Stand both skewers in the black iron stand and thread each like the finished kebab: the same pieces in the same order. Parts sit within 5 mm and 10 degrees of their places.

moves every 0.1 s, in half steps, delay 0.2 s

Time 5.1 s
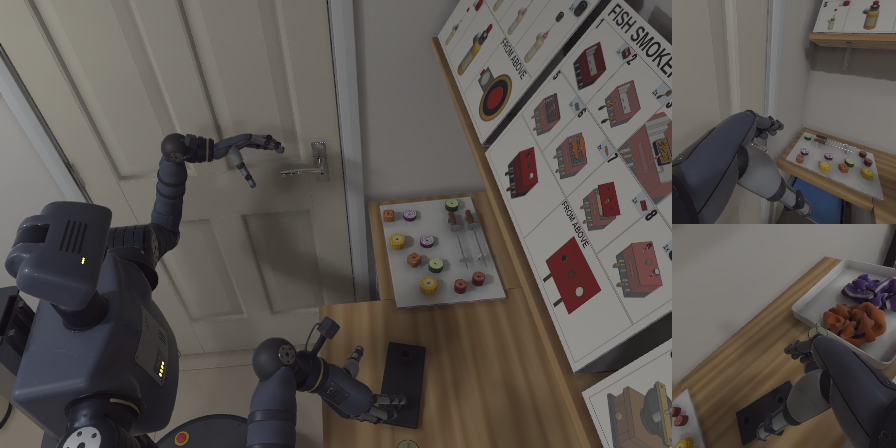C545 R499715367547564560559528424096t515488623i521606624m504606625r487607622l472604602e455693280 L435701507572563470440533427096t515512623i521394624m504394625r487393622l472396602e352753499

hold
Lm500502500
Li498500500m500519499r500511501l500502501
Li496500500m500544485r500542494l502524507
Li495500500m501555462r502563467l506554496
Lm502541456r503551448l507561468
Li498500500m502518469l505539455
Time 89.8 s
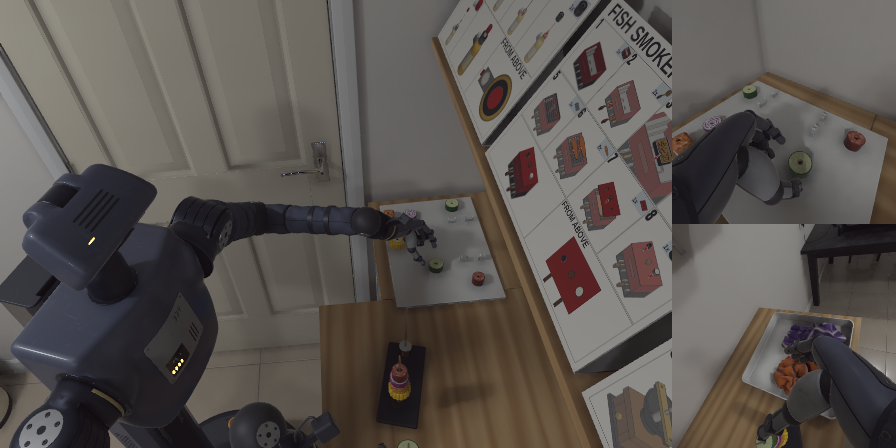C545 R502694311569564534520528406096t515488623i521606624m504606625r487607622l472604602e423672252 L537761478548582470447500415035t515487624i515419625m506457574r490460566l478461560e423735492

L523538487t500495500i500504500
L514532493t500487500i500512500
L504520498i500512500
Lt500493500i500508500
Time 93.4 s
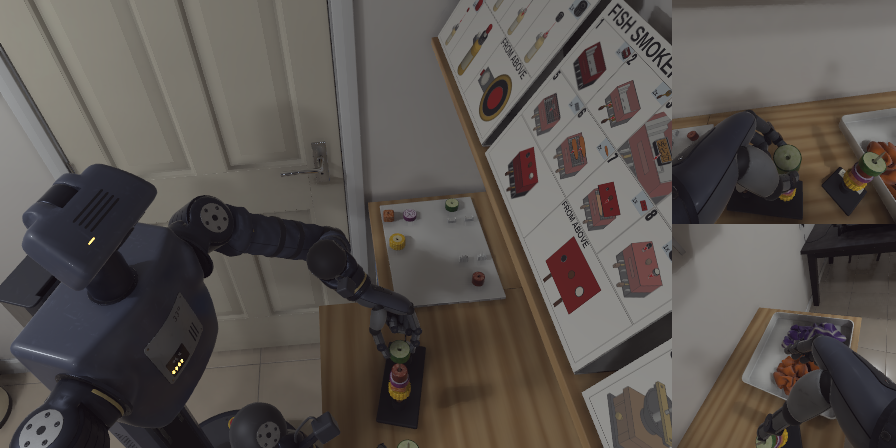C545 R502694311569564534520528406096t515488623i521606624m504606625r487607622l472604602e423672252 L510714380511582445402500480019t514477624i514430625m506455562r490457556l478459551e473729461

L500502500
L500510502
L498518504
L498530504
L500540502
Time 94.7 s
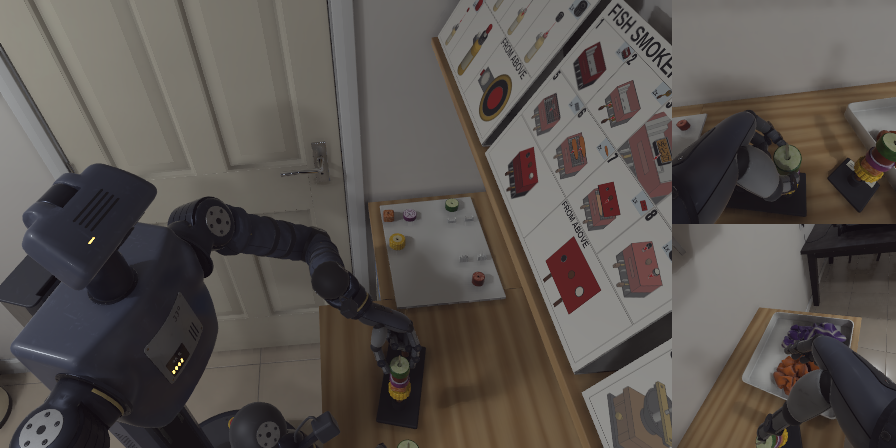C545 R502694311569564534520528406096t515488623i521606624m504606625r487607622l472604602e423672252 L510730381511582444402500480023t515479624i515427625m506455562r490457556l478459551e462735468

Li500494500m500502507r501503504l500501503
Lt500505500i500495500m500501508r500502506l501502506
Lm500500506
L500496500m500500505l500500503
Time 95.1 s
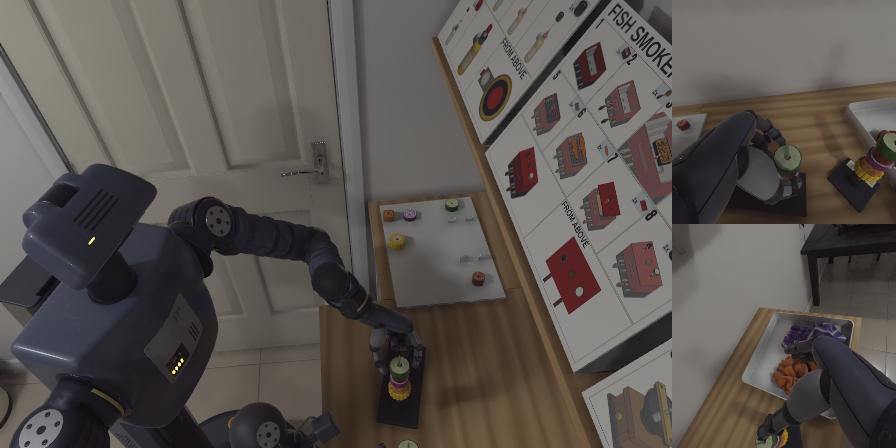C545 R502694311569564534520528406096t515488623i521606624m504606625r487607622l472604602e423672252 L510730381511582444402500480032t514486624i515420625m506457569r490460560l478460555e462735468

L502478502r500500502l500500502
L504456508r500500502
L505432518e536466498
L506414532r500500502l501500501
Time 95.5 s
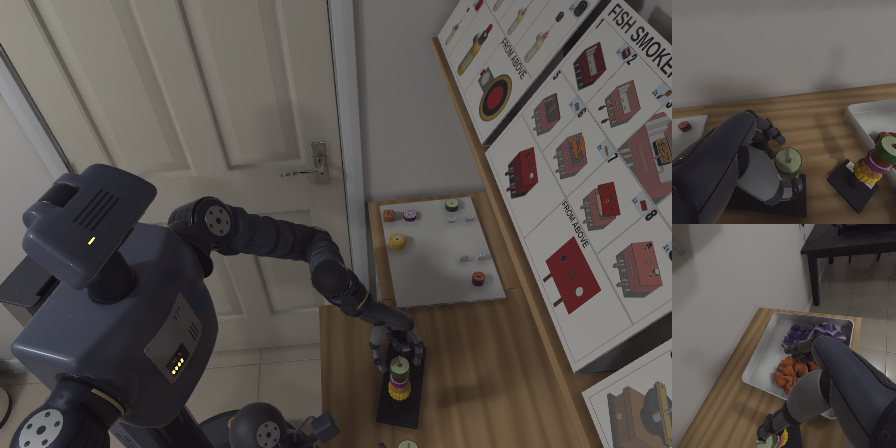C545 R502694311569564534520528406096t515488623i521606624m504606625r487607622l472604602e423672252 L511723382511582444402499480034t514487624i515419625m506457574r490460564l478461558e465734467

L507412556
L508426577
L509444593
L508462603500498500500
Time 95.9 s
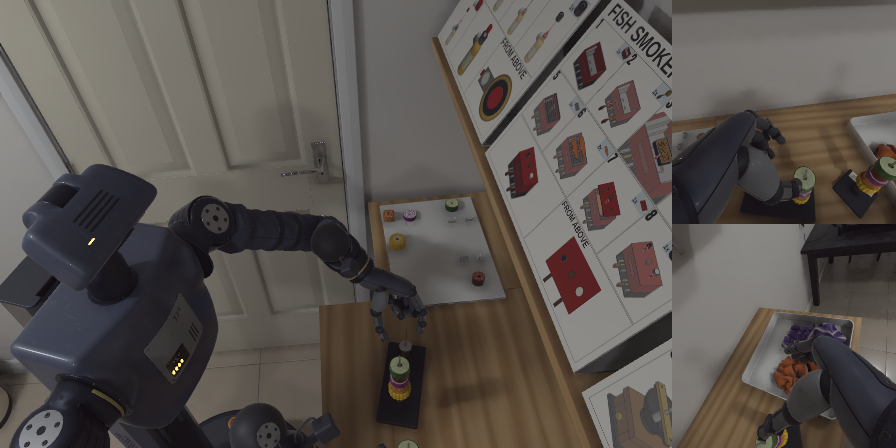C545 R502694311569564534520528406096t515488623i521606624m504606625r487607622l472604602e423672252 L512706395511582444402500480034t514487624i515419625m506457574r490460566l479461559e470724472

L510478605500492500500
L510488603500484500500
L510500603498478498500
L508512603498476498500t501502500i501497500
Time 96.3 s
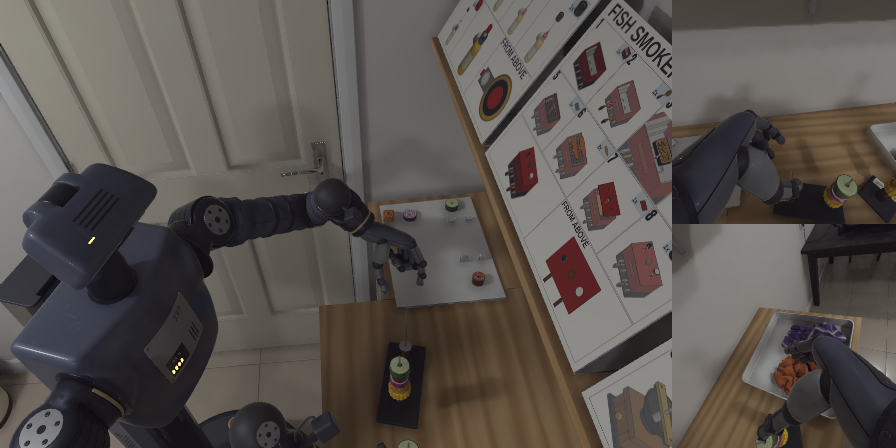C545 R502694311569564534520528406096t515488623i521606624m504606625r487607622l472604602e423672252 L514701415514582445403500474034t514487624i515419625m506457574r490460566l479461559e460720487

L504520602500474500500
L502524602500472500500
L504530600500470498500
L502538600500468498500
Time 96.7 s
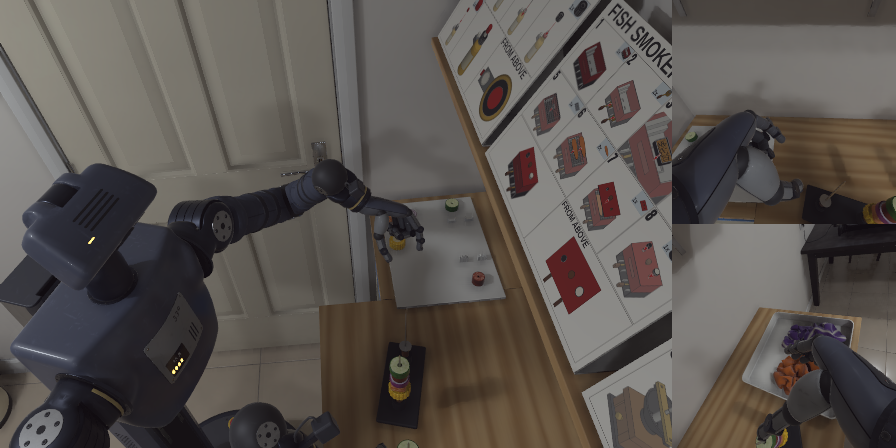C545 R502694311569564534520528406096t515488623i521606624m504606625r487607622l472604602e423672252 L516705438525581448410500456037t515489624i515417625m506457574r490460566l479461559e444724495

L496544600500466498500
L492548600500466500500
L493552598500466500500
L493556594498464498500
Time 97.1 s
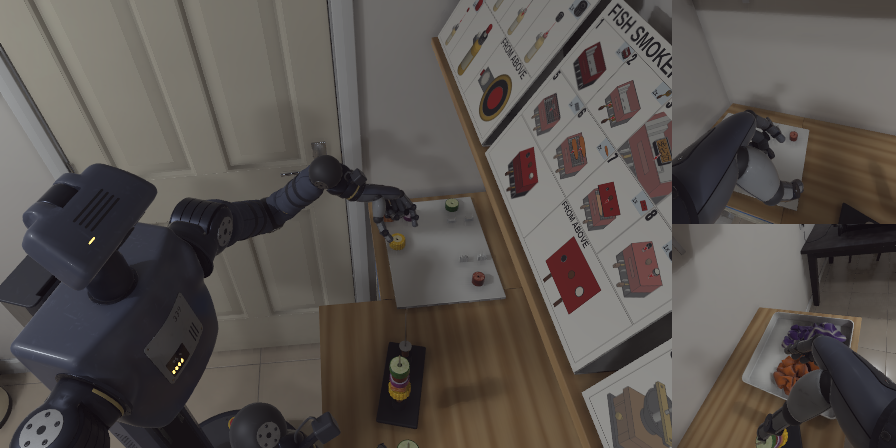C545 R502694311569564534520528406096t515488623i521606624m504606625r487607622l472604602e423672252 L516714460538580455423501436038t515489624i515416625m506457574r490460566l479461559e429734492

L487562589498466498500
L481566583500466500500
L476572577500468500500
L474576571500470498500
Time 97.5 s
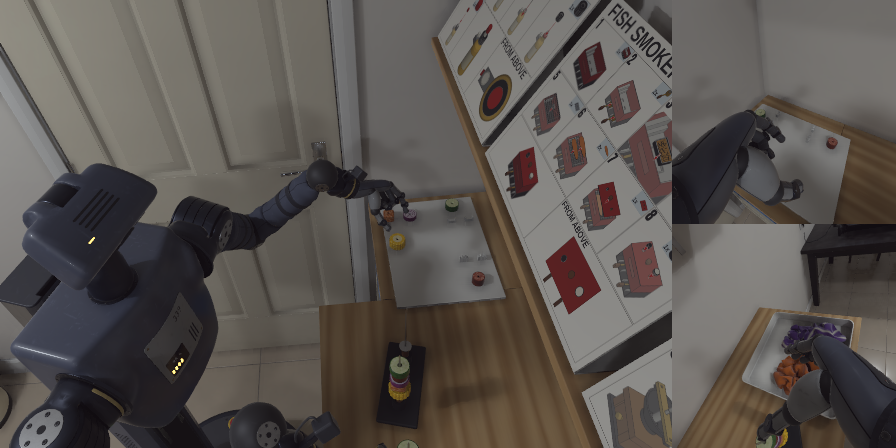C545 R502694311569564534520528406096t515488623i521606624m504606625r487607622l472604602e423672252 L514726481549580465441500419038t515489624i515416625m506457574r490460566l479461559e415742485

L476582563500472498500
L481586553500474500500e455524453
L492588542498476500500e466522456
L500586532498480498500
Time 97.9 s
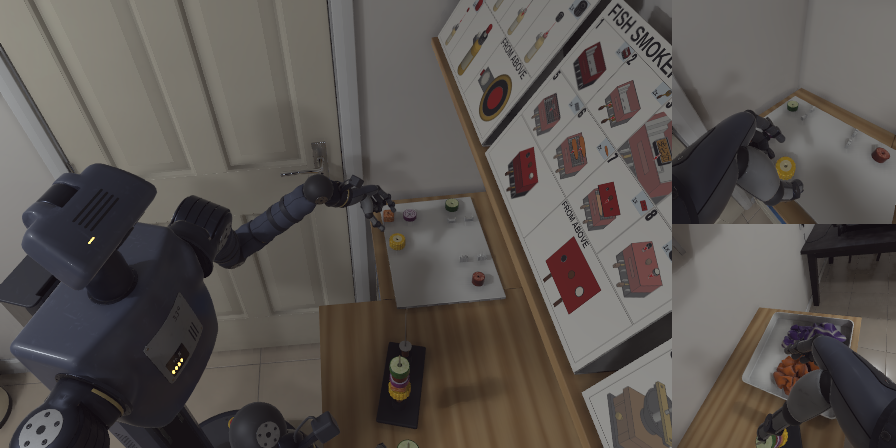C545 R502694311569564534520528406096t515488623i521606624m504606625r487607622l472604602e423672252 L509744495556579475459500409038t515489624i515416625m506457574r490460566l479461559e403749475

L509568517500486498500
L514546503502492500500
L510522497
hold
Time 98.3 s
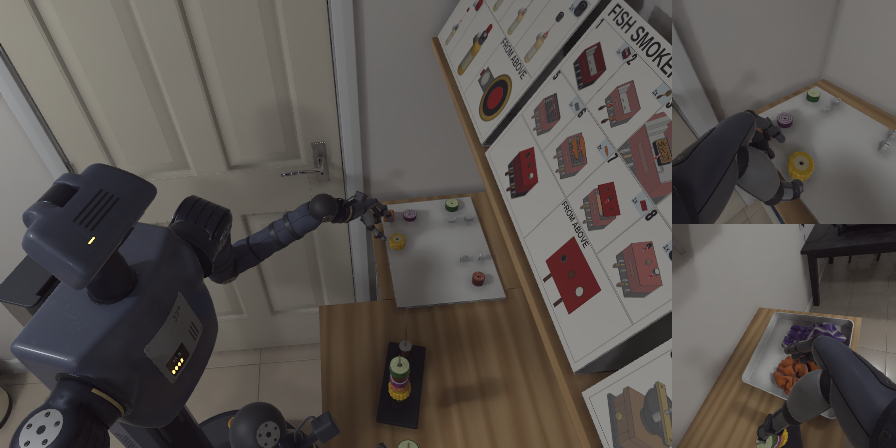C545 R502694311569564534520528406096t515488623i521606624m504606625r487607622l472604602e423672252 L511759500559578481469500405038t515489624i515416625m506457574r490460566l479461559e402753467

L500500498
hold
hold
L508510498
L518522497
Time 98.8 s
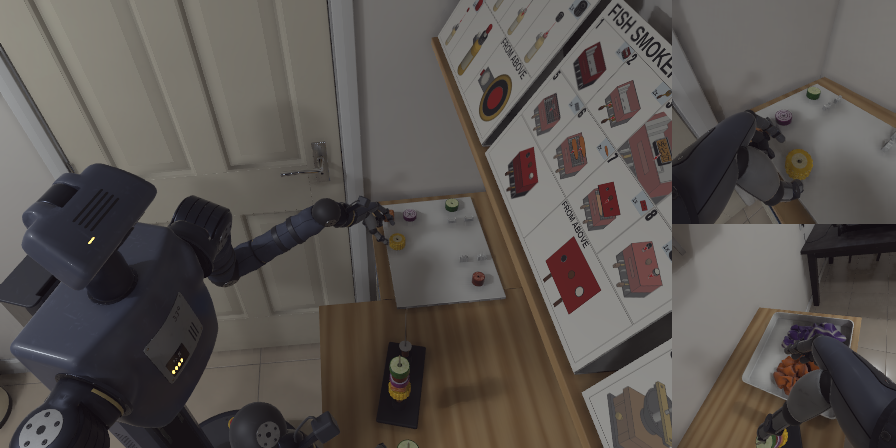C545 R502694311569564534520528406096t515488623i521606624m504606625r487607622l472604602e423672252 L511760499559579482470500405038t515489624i515416625m506457574r490460566l479461559e402753466

L524530495
L524530495t500495500i500505500
L514524497t500487500i500513500
L504518500
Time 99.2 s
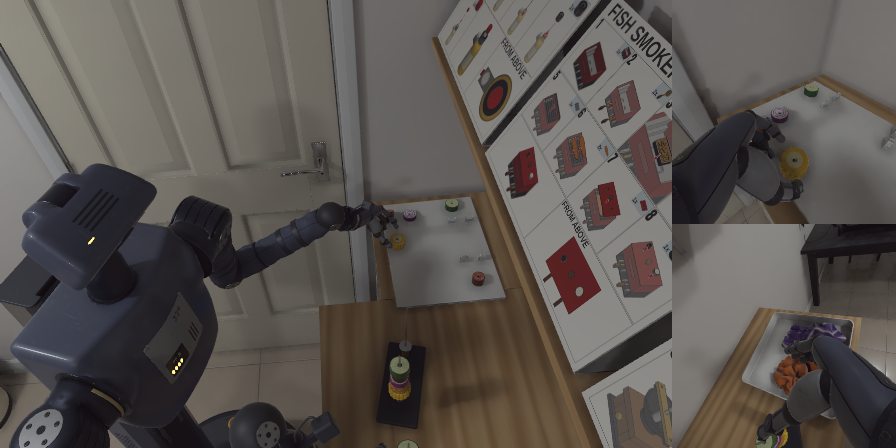C545 R502694311569564534520528406096t515488623i521606624m504606625r487607622l472604602e423672252 L515765499559579481470500405038t515489624i515416625m506457574r490460566l479461559e405754464

L500510500t500499500i500501500
Lt500496499i500504499m500500499r500500499l500500499
Lt500489498i501511498m500500497r500500497l500500497
L500500500t501485497i502516497
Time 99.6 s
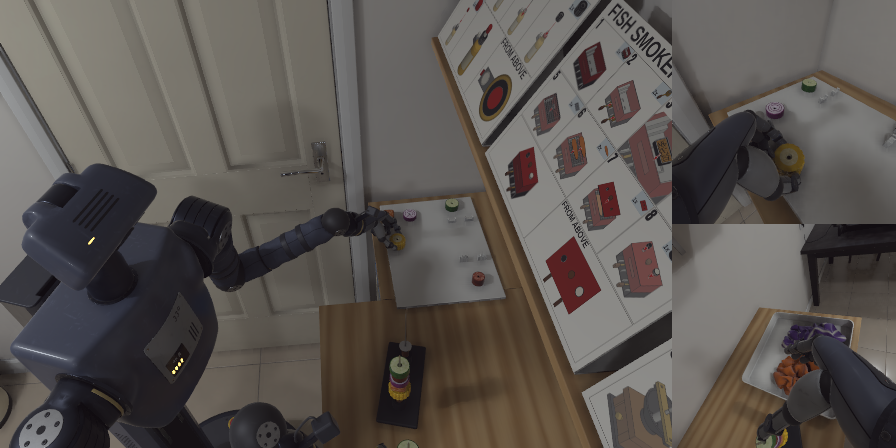C545 R501694311569564534520528406096t515488623i521606624m504606625r487607622l472604602e423672252 L516768498559579482470500405026t515481624i515425625m506457574r490460566l479461559e405755463

L500496500m500500497r500500497
L500476500t501483497i501516497m500500497r500500497l501499498
L502452498500502500500m500500497l501499498e509490525
L505430484500510500500m500500497r500500497l501499498
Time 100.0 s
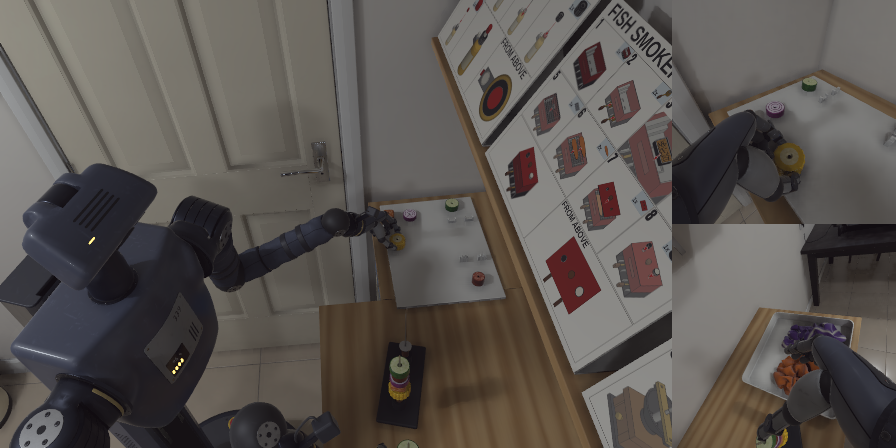C545 R502694311569564534520528406096t515488623i521606624m504606625r487607622l472604602e423672252 L516767498559579482470500405023t515479624i516427625m506456570r490460562l479461556e406755464

L504416466500520500500m500500497r500499497l500500498
L505408450500526500500
L505408440500530500500m500500497r500499497l500500498
L508416430498534500500e530474546
